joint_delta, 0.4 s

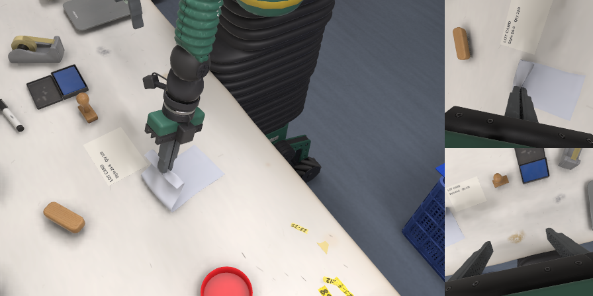R joints -23 28 22 109 -14 46 52, 374 73 247, 0 0 -100, 0 -100 0, 110. L joints 42 48 9 118 -22 -4 -94, 452 415 85, 33 6 -94, -93 -16 -33, 2. Torso joints 693. Camera 598 934 837, -29 -53 -80, -87 49 0

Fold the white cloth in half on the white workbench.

L526498471603481343476498
